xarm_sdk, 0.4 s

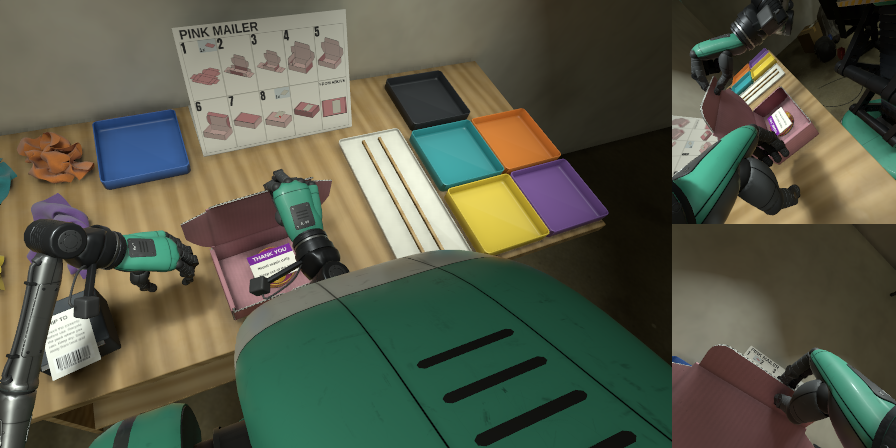R 476 -24 1030, 81 4 -59, 59 2 81, 0, tips 15 40 123, 25 51 126, 6 52 125, -11 43 56, -22 42 51. L 398 195 927, 1 0 -100, -3 100 0, 41, tips 15 -19 124, 21 -75 125, 4 -75 125, -13 -76 122, -27 -78 109. Base. Camera 39 103 1654, 45 -29 -84, -35 -93 13
right.set_servo_cartesian([476.0, -24.4, 1030.4, 126.0, -0.2, 92.5])
right.set_gripper_position(0)
right.move_thumb(15.3, 40.1, 123.4)
right.move_index(24.6, 51.4, 125.5)
right.move_middle(6.3, 52.3, 125.1)
right.move_ring(-10.5, 42.9, 56.2)
right.move_little(-22.0, 41.6, 51.1)
left.set_servo_cartesian([398.1, 195.0, 927.1, 179.9, 0.4, -178.2])
left.set_gripper_position(367)
left.move_thumb(15.2, -18.8, 124.1)
left.move_index(21.2, -75.5, 125.3)
left.move_middle(4.0, -75.1, 125.0)
left.move_ring(-12.6, -75.8, 121.7)
left.move_little(-26.9, -77.9, 109.1)
base.move(0.0, 0.0, 0.0)

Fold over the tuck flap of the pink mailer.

right.set_servo_cartesian([473.9, -24.4, 1026.3, 121.0, 0.0, 92.5])
right.set_gripper_position(5)
right.move_thumb(20.2, 73.2, 105.3)
right.move_index(17.5, 30.6, 114.7)
right.move_middle(4.5, 35.8, 115.0)
right.move_ring(-10.7, 43.2, 56.1)
right.move_little(-21.6, 41.6, 51.0)
left.set_servo_cartesian([398.6, 194.9, 926.9, 179.9, 0.3, -178.2])
left.set_gripper_position(368)
left.move_thumb(15.2, -19.3, 123.9)
left.move_index(21.3, -76.2, 125.2)
left.move_middle(3.9, -74.9, 125.0)
left.move_ring(-12.6, -76.3, 122.0)
left.move_little(-27.0, -78.4, 109.0)
